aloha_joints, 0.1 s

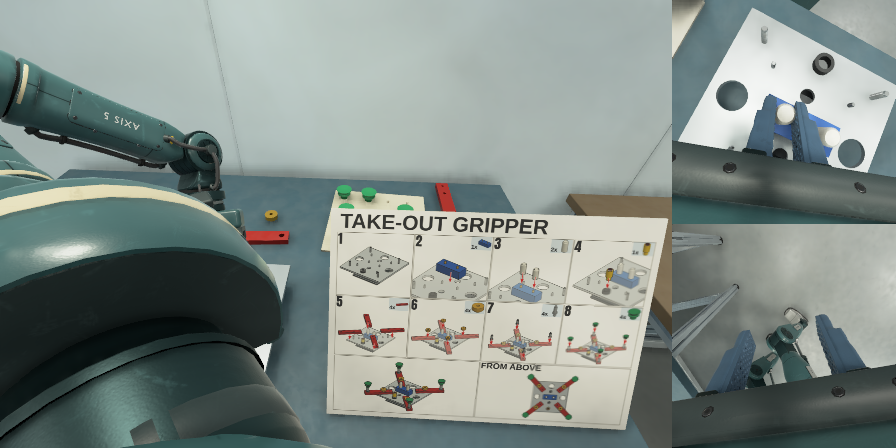R joints 98 97 -94 124 -89 93 -110, 310 -421 167, 0 0 -100, -68 -73 0, 60. L joints 35 119 -73 116 -49 74 -137, 149 433 118, -28 -51 -81, -87 49 0, 16. Torso joints 406. Base. Head 50 40. Camera 84 65 524, 49 59 -64, 76 -64 0
[0.613, 2.084, -1.277, 2.026, -0.850, 1.287, -2.398, 0.15, 1.706, 1.690, -1.647, 2.163, -1.555, 1.627, -1.922, 0.55, 0.406, 0.000, 0.000, 0.000, 0.871, 0.699]

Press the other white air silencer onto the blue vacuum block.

[0.610, 2.074, -1.284, 2.022, -0.856, 1.277, -2.399, 0.00, 1.706, 1.690, -1.647, 2.163, -1.555, 1.627, -1.922, 0.55, 0.406, 0.000, 0.000, 0.000, 0.871, 0.698]
